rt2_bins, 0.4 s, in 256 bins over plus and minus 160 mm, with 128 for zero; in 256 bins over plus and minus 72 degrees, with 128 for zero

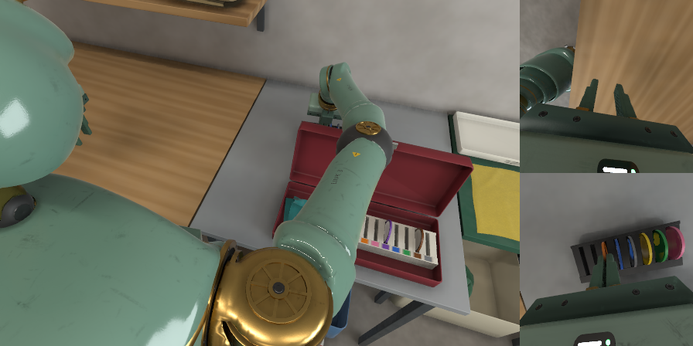R 725 -300 68, 31 0 -95, -1 -100 0, 3. L 448 309 157, -1 0 -100, 100 -5 -1, 30. Base. Camera 9 -239 686, 61 12 -78, 20 -98 1

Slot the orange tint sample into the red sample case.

0 120 125 183 128 128 128 255 128 128 128 128 128 128 185 128 128 128
